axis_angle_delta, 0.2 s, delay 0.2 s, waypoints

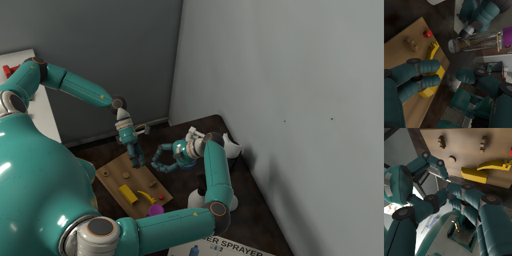R 431 2 843, -53 50 -69, -18 -85 -49, 0, tips 0 -9 145, 12 8 146, -12 8 147. L 384 38 794, -18 -86 -48, -47 -35 81, 19, tips 0 19 130, 12 -18 130, -12 -17 130. Base. Camera -138 -643 2300, 42 39 -82, 78 -62 11

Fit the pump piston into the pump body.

right position: 2.1 -2.1 2.8; rotation: -0.97 0.20 -0.12 0.6; gripper: 0.0; thumb: 0.0 0.4 -0.2; index: 0.0 -0.5 -0.2; middle: 0.0 -0.5 -0.3
left position: 0.1 0.6 1.6; rotation: 0.87 0.37 -0.34 0.2; gripper: 2.0; thumb: 0.0 0.0 0.0; index: 0.0 -0.1 0.0; middle: 0.0 0.0 -0.1
base: 0.0 0.0 0.0
